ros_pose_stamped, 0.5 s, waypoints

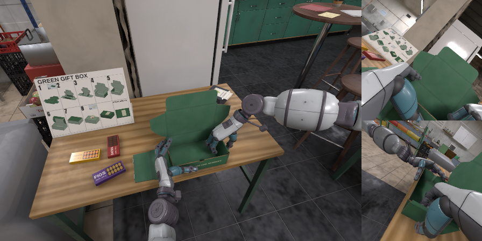R 717 -115 821, 0 -1 -100, 9 100 -1, 37, tips 21 29 153, 30 87 154, 6 87 155. L 725 77 855, 58 -81 -13, -80 -53 -28, 119, tips 13 36 141, 30 -128 154, 1 -140 150. Base. Camera 243 205 1505, 71 -20 -68, -28 -96 -1
right_pose: {position: {x: 0.7170, y: -0.1145, z: 0.8205}, orientation: {x: 0.045, y: 0.999, z: -0.003, w: 0.001}}
right_gripper: {position: 0.0375}
right_thumb: {thumb_x: 0.0214, thumb_y: 0.0289, thumb_z: 0.1529}
right_index: {index_x: 0.0299, index_y: 0.0866, index_z: 0.1543}
right_middle: {middle_x: 0.0058, middle_y: 0.0869, middle_z: 0.1547}
left_pose: {position: {x: 0.7248, y: 0.0769, z: 0.8551}, orientation: {x: 0.612, y: -0.434, z: 0.625, w: 0.215}}
left_gripper: {position: 0.1190}
left_thumb: {thumb_x: 0.0130, thumb_y: 0.0356, thumb_z: 0.1406}
left_index: {index_x: 0.0296, index_y: -0.1277, index_z: 0.1542}
left_middle: {middle_x: 0.0010, middle_y: -0.1397, middle_z: 0.1502}
base: {forward: 0.0000, left: 0.0000, turn_left: 0.000}

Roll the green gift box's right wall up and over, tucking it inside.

right_pose: {position: {x: 0.7176, y: -0.1147, z: 0.8199}, orientation: {x: 0.045, y: 0.999, z: -0.003, w: 0.000}}
right_gripper: {position: 0.0370}
right_thumb: {thumb_x: 0.0213, thumb_y: 0.0289, thumb_z: 0.1528}
right_index: {index_x: 0.0299, index_y: 0.0867, index_z: 0.1542}
right_middle: {middle_x: 0.0057, middle_y: 0.0856, middle_z: 0.1542}
left_pose: {position: {x: 0.7255, y: 0.0768, z: 0.8514}, orientation: {x: 0.616, y: -0.428, z: 0.623, w: 0.223}}
left_thumb: {thumb_x: 0.0202, thumb_y: 0.0402, thumb_z: 0.1382}
left_index: {index_x: 0.0297, index_y: -0.1300, index_z: 0.1539}
left_middle: {middle_x: 0.0105, middle_y: -0.1199, middle_z: 0.1585}
